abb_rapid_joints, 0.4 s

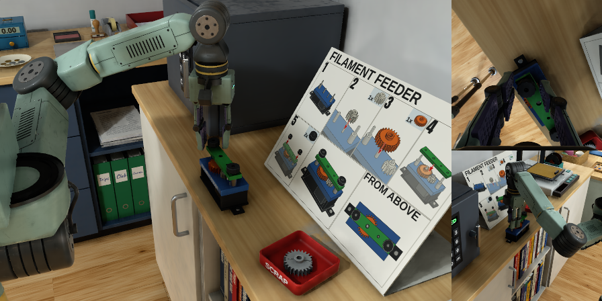R joints -89 104 63 109 68 109 91, 578 226 959, 1 1 -100, 89 -46 1, 37. Torso joints 554. Base. Camera 340 -564 1405, 27 82 -50, 95 -32 0
MoveAbsJ [-89.4,103.5,63.5,109.0,68.1,109.2,90.8], vmax, fine, tool0;
g_MoveTo 37.5;
Set_torso [553.7];
Set_base [0.0,0.0,0.0];

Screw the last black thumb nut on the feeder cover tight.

MoveAbsJ [-89.5,103.5,63.4,109.1,68.1,109.2,90.8], vmax, fine, tool0;
g_MoveTo 0.0;
Set_base [0.0,0.1,0.0];
